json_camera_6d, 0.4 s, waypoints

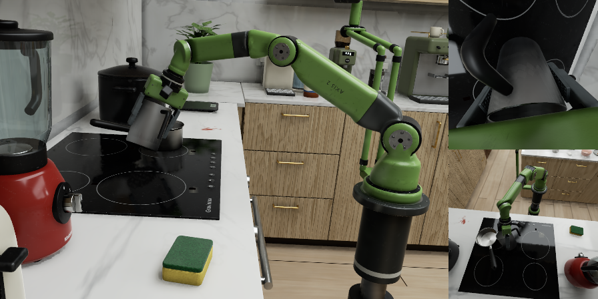R -212 -61 1169, -47 85 24, -83 -34 -43, 91. Camera 1311, 5 -95 -30
{"arm": {"position": [-0.212, -0.061, 1.169], "rotation": [0.282, 0.402, -0.871, -0.835, -0.345, -0.429], "gripper": 0.091}}

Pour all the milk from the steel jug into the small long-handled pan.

{"arm": {"position": [-0.214, -0.066, 1.170], "rotation": [0.279, 0.375, -0.884, -0.815, -0.395, -0.424], "gripper": 0.078}}
